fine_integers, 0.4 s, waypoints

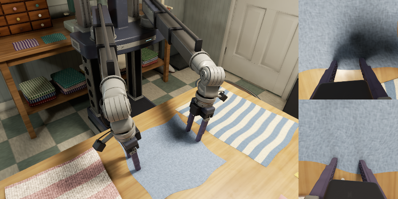R 775 -466 814, 2 16 -99, 99 -13 0, 47. L 807 -218 815, -2 -17 -99, -99 12 0, 48. Camera 1182 -718 1417, -63 49 -60, 61 79 1
77544,-46585,81438,-22715,-20022,-1853,4740,80735,-21821,81470,19902,-22524,1698,4757

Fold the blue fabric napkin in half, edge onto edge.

77546,-46593,81431,-22712,-20002,-1791,4754,80857,-21932,81430,19930,-22545,1570,4754
